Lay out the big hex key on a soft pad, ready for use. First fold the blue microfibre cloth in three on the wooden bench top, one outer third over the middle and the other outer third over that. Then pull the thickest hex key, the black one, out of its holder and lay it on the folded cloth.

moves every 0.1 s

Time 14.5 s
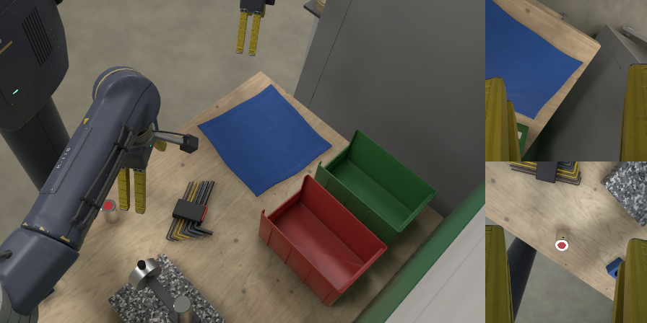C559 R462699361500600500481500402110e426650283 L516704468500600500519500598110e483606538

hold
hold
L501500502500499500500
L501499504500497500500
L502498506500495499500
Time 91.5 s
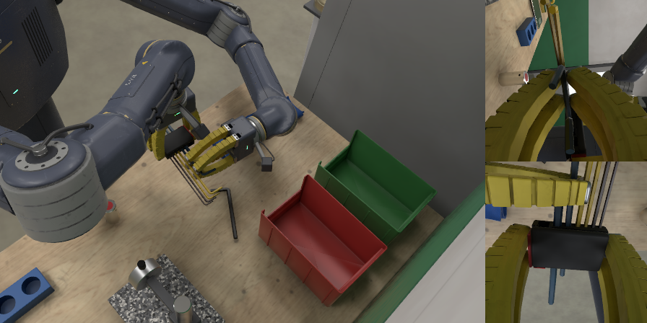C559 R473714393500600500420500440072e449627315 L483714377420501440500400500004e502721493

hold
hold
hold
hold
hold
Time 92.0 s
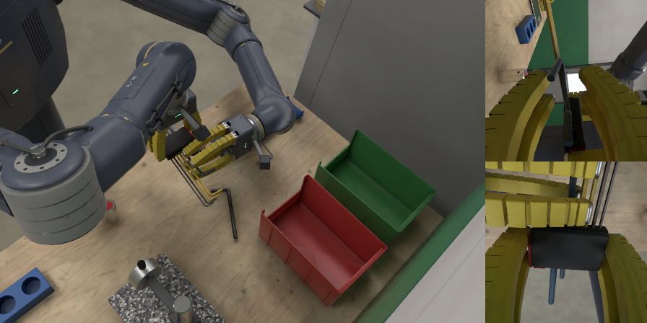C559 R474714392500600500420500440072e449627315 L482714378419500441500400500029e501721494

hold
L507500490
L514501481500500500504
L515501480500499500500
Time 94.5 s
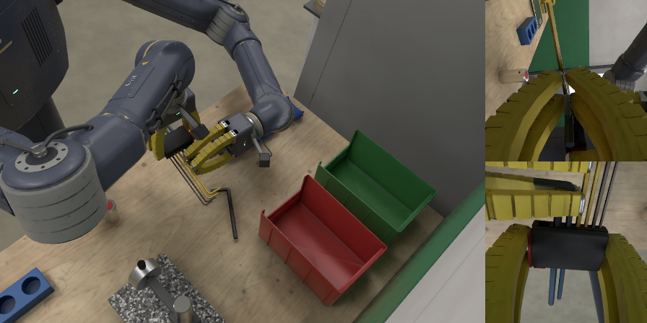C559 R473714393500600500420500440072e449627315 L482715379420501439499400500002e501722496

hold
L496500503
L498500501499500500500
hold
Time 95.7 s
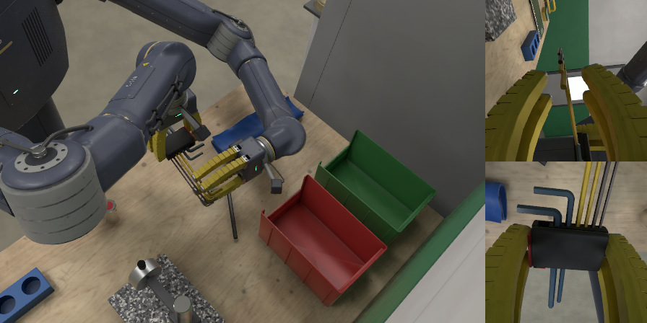C559 R474715392500600500420500440072e449627315 L488716364420500441500400500035e503720479

hold
L500500501500500500465
hold
L500500500
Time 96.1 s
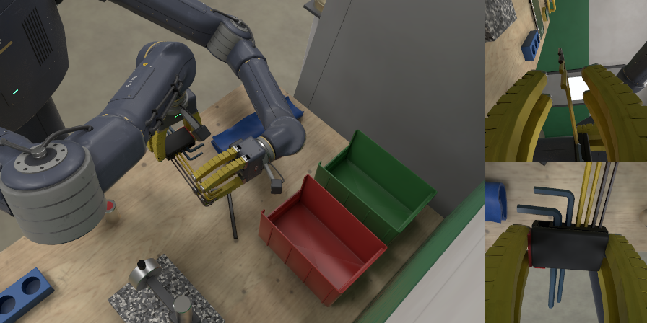C559 R473714392500600500420500440072e449627315 L488716364420500440500400500034e503720479

hold
hold
hold
hold
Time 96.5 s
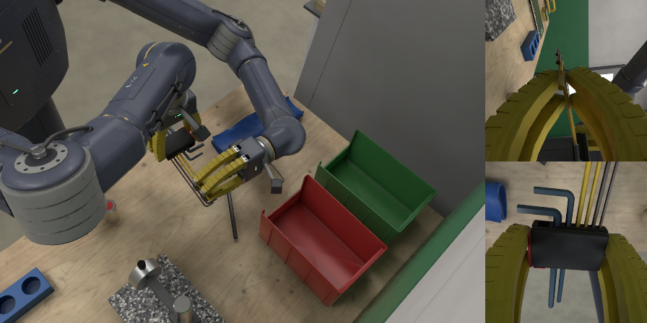C559 R473715392500600500420500440072e449627315 L488716364420500441500400500003e503720479

hold
hold
hold
L492501509
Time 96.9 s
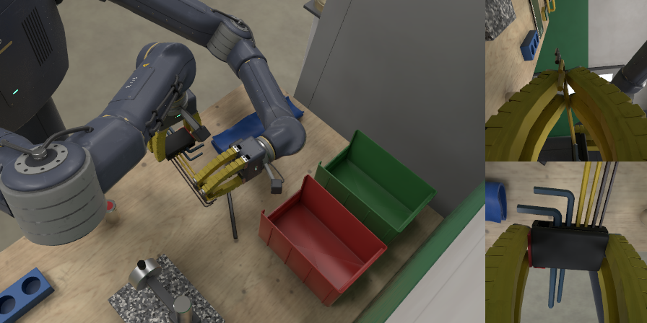C559 R473715392500600500420500440072e449627315 L488716364420500441500400500002e503720479

L483500519
L480498524
L482498522500500500522
L487499515500501500500
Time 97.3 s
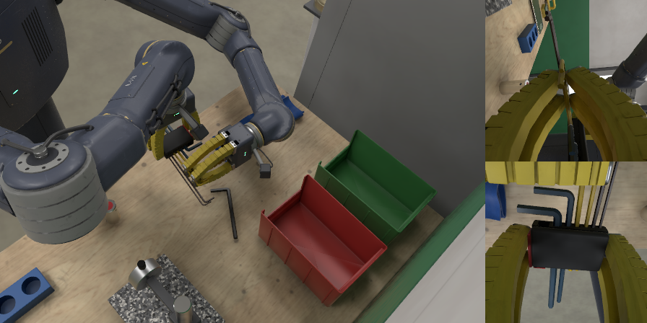C559 R473715393500600500419500441072e449627315 L482715373421500439500400499002e501722489

hold
hold
hold
hold
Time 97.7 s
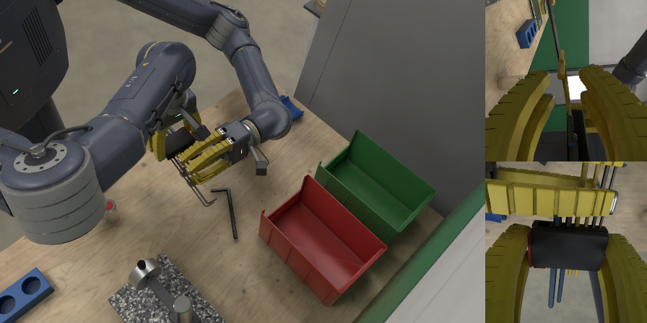C559 R474714392500600500420500440072e448627315 L480715374420500440500400500029e501722491

L500500500
hold
hold
L506499492
L512498485500500500504
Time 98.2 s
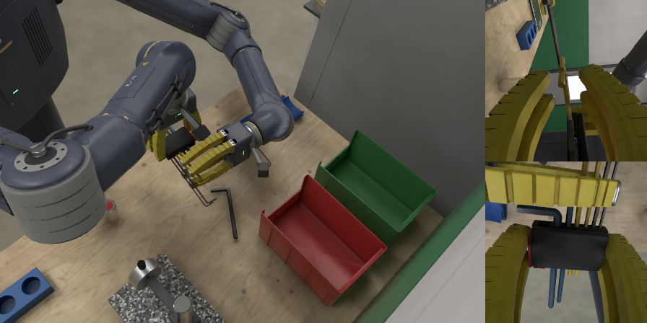C559 R473714392500600500420500440072e449627315 L482715372420500440500400500029e501722490

L513499484
L510501488
L506501493
L502500497500500500496
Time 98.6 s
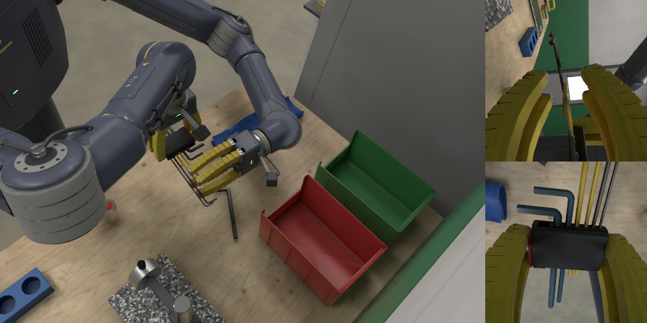C559 R474714392500600500420500440072e449627315 L486715367420500440500400500034e503720483

hold
L500500500500500500466
hold
hold
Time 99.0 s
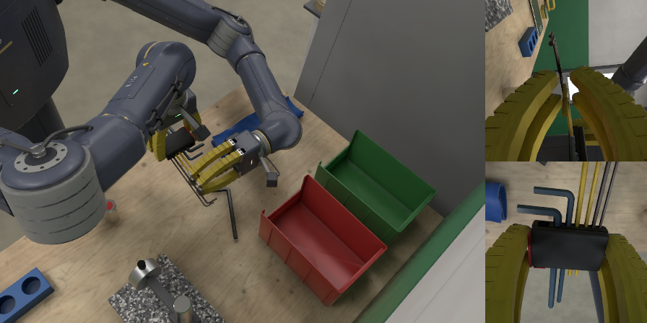C559 R474714392500600500420500440072e449627315 L486715367420500440500400500004e503720483

hold
hold
hold
hold
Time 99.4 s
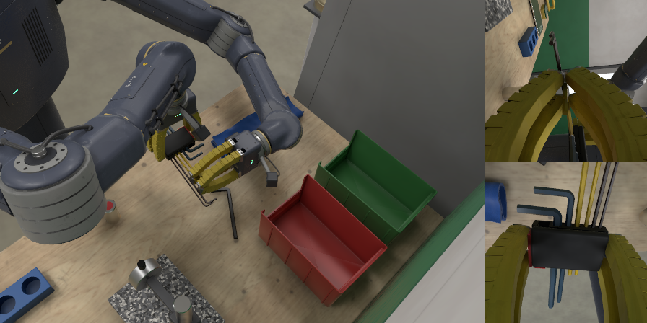C559 R473714392500600500420500440072e449627315 L486715367420500441500400500001e503720483

hold
L493499507
L486499513
L482500519
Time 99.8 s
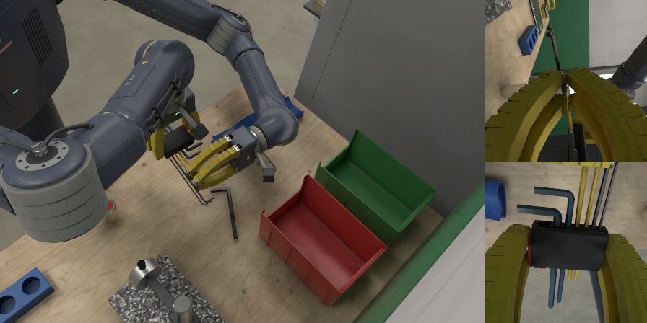C559 R473714393500600500419500441072e449627315 L483714370420501440499400500001e502721486

L482501521
L481500522
L481499521500501500524
L486499515
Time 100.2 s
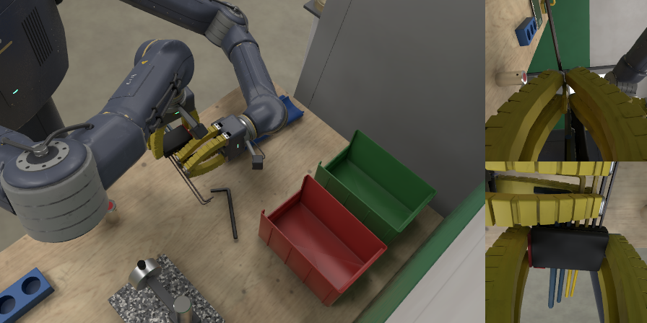C559 R472714394500600500419500441072e449627315 L478715378421501439499400500001e500723495

hold
hold
hold
hold
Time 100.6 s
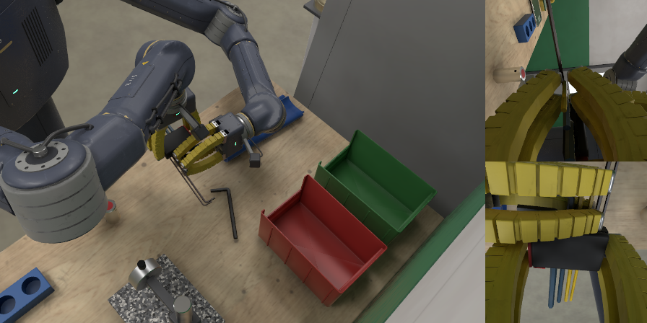C559 R473714393500600500420500440072e449627315 L477714379420500440500400500013e500723496

hold
hold
hold
hold
L510500484499500500503
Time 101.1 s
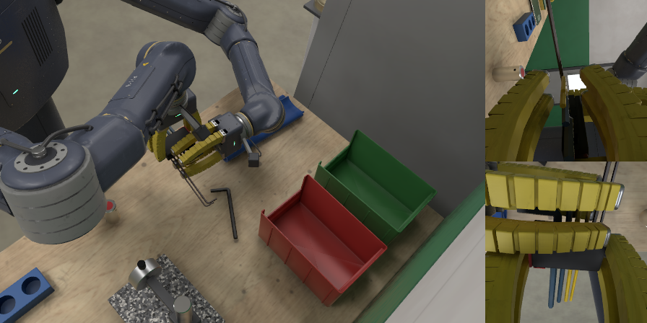C559 R474714392500600500420500440072e449627315 L476714379420500440499400500031e500723497

L520501469
L522501462
L520501464
L517500469
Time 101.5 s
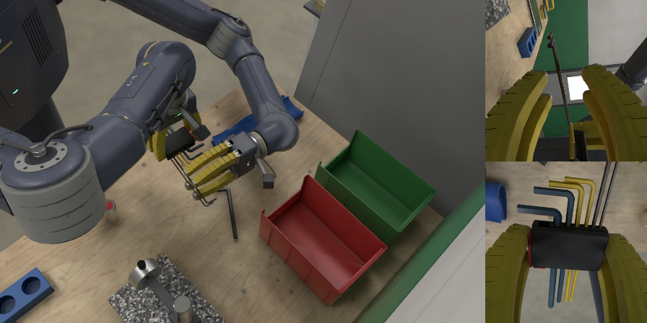C559 R473714392500600499420500440072e449627315 L485715364420500441500400501035e502721480

L513500475
L507500486
hold
hold
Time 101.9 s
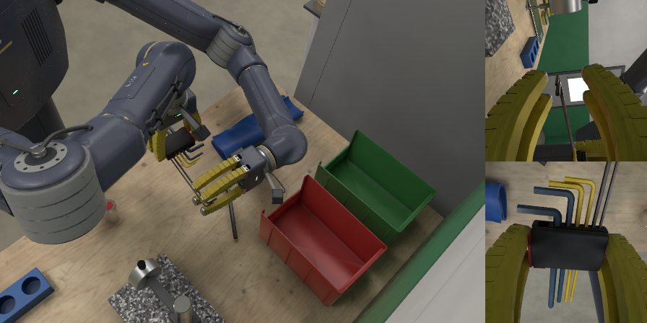C559 R474714392500600500420500440072e449627315 L488715357420500440500400501035e503719472

L500500500501500500465
hold
L500500500500500500500
L500500500
